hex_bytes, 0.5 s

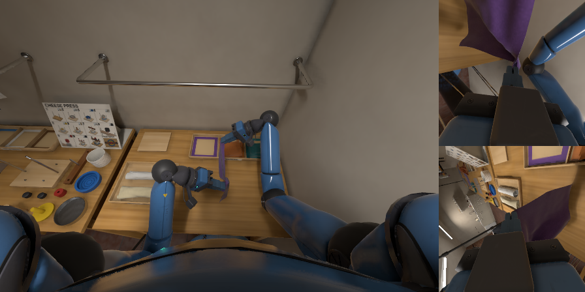R 22 550 438, -81 58 -2, 58 81 1, 2. L 8 550 212, 79 62 2, 62 -79 1, 2. Base. Camera 832, 0 80 59, 100 0 0

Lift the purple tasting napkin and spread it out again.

800800800800800800FFF800800800800800800FFF800800800
